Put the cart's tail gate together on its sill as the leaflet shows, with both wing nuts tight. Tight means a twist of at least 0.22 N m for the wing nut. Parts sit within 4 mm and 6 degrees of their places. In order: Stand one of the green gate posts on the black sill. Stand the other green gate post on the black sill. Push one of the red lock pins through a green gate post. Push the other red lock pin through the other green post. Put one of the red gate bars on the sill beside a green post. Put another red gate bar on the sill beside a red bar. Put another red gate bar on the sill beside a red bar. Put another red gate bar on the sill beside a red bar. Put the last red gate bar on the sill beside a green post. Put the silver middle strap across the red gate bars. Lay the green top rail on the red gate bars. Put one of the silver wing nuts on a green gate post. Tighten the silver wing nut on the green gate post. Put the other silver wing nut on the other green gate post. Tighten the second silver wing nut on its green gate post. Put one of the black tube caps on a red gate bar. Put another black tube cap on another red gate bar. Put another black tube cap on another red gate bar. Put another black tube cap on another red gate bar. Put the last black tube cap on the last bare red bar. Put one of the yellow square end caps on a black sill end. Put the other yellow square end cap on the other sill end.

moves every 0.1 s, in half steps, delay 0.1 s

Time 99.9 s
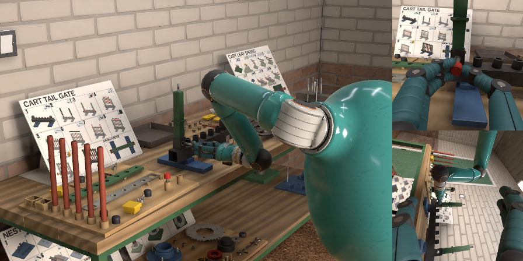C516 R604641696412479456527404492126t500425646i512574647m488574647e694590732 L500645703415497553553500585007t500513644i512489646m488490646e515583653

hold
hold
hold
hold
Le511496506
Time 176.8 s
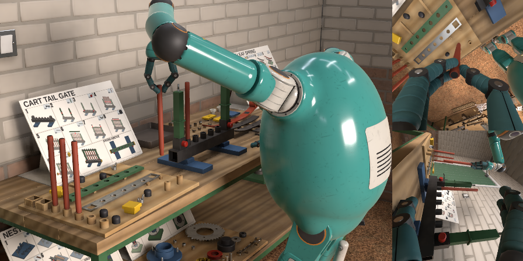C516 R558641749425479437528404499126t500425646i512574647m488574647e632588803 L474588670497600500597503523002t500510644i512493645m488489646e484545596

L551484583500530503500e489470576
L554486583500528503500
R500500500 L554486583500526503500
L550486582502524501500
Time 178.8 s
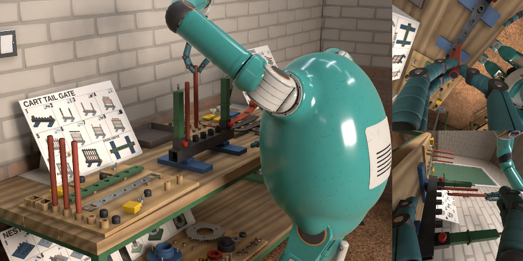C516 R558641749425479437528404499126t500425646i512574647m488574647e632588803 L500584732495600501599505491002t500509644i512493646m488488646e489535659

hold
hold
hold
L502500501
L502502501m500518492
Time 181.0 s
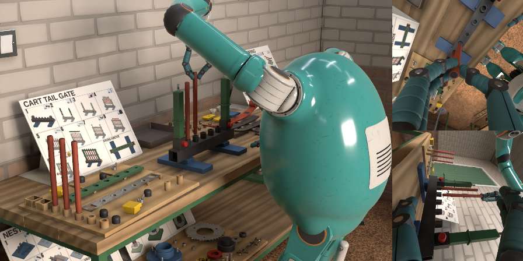C516 R558641749425479437528404498126t500425646i512574647m488574647e632588803 L500590733493600501599507491002t500509644i512493646m488488646e488537659

L501502498
L501504498
L501506498
L500506500
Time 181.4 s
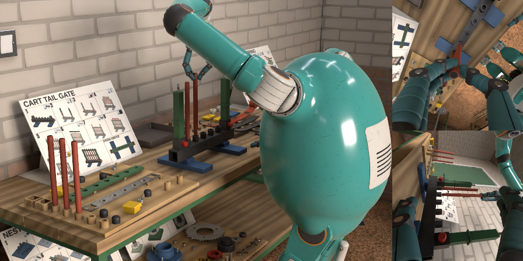C516 R558641749425479437528404498126t500425646i512574647m488574647e632588803 L500591732493600501599507491002t500509644i512493646m488488646e488537659

L500506500t500483491m500518491
L500508500
L500508500
L500508500
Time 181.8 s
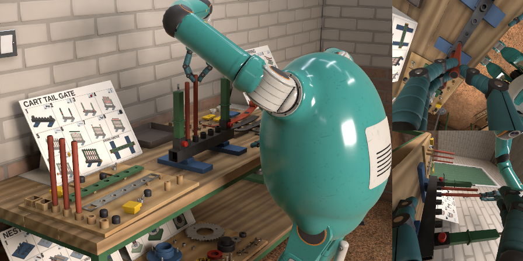C516 R558641749425479437528404498126t500425646i512574647m488574647e632588803 L500593732493600501599507490002t500510644i512493646m488489646e487538659

L500510500
L500510500
L501508498
L503508500
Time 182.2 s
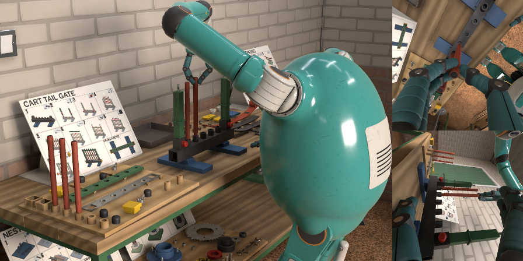C516 R558641749425479437528404498126t500425646i512574647m488574647e632588803 L500595732494600501599507491002t500510644i512493646m488489646e487539659

L501508498
L500508500
L499506502
hold
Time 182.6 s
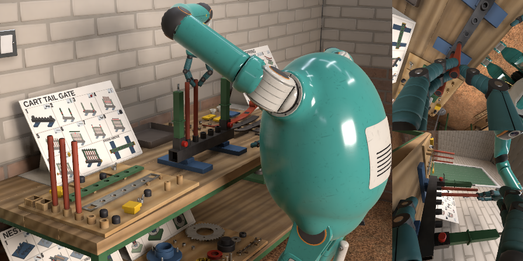C516 R558641749425479437528404498126t500425646i512574647m488574647e632588803 L500597732493600501599507491002t500510644i512493646m488489646e486539659

hold
L500502500
L500504500
hold
L500506500
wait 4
L500500500
hold
hold
L500500500
hold
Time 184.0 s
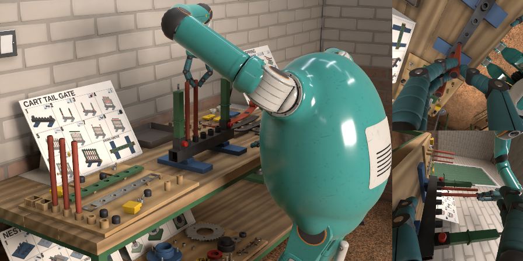C516 R558641749425479437528404498126t500425646i512574647m488574647e632588803 L500597732493600501599507491002t500510644i512493646m488489646e486540659

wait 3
Lt500488494i500507497m500513494
Lt500496498i500502499m500504498
Lt500501500i500499500m500499500
Lt500502500i500498500m500498500
Lt500503500i500496500m500497500
Lt500504500i500494500m500496500
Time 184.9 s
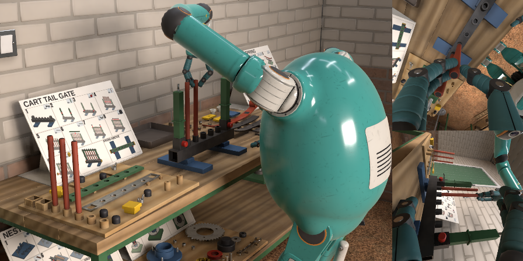C516 R558641749425479437528404498126t500425646i512574647m488574647e632588803 L500597732493600501599507491006t500512645i512492645m488485646e486540659

Lt500510500i500486501m500492500
Lt500509501m500492500
Lt500506501i500492501m500496501
Li500498500
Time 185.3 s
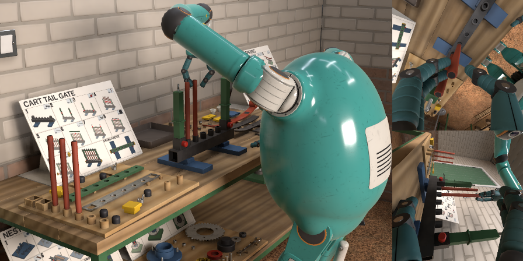C516 R558641749425479437528404498126t500425646i512574647m488574647e632588803 L500597732493600501599507491025t500521645i512480646m488478646e486540659

Lm500501500
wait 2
L500498500
L500492500
L500480500
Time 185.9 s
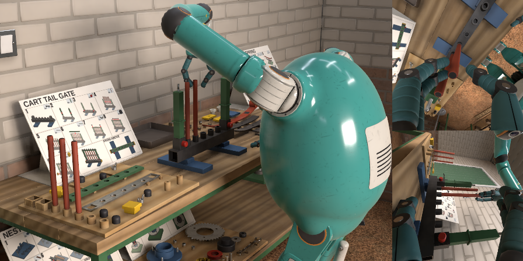C516 R558641749425479437528404498126t500425646i512574647m488574647e632588803 L500597732493600501599507491026t500522646i512479646m488479646e486540659

L500470500t500501500i500499500
L497462495
L490462487500496500500m500499500
L480470471500490497500t500501500i500499500
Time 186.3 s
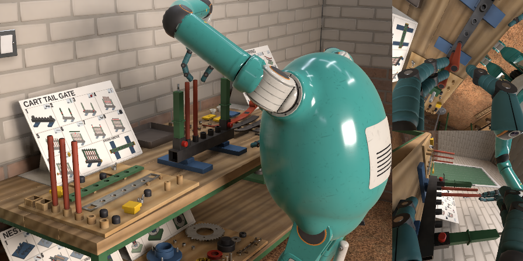C516 R558641749425479437528404498126t500425646i512574647m488574647e632588803 L500591732494600501599507491026t500522646i512479646m488479646e487538659

L469480452500484497500t500501500i500499500m500498500
L461492434500478497500t500501500i500499500
L453498425501474496500t500502500i500498500m500498500e478498423
L446502420499472494500
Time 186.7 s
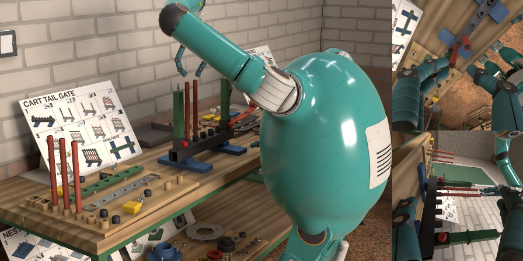C516 R558641749425479437528404498126t500425646i512574647m488574647e632588803 L494586722495600501600505502029t500524646i512478646m488477646e484536649

L443504418498472496500
L440508418498472496500
L441506421500474497500
L442506419500476497500e498510421
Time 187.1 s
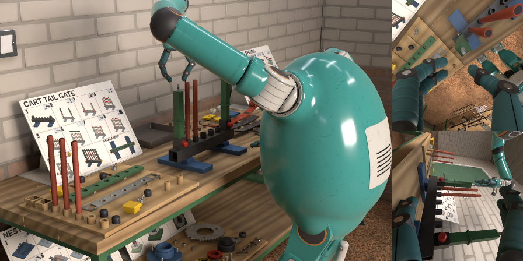C516 R558641749425479437528404498126t500425646i512574647m488574647e632588803 L482587705499600500597501523032t500525646i512476646m488476646e480538631

L448508419500478497500
L448508419498480499500
L448512419498480499500
L446514417500482500500
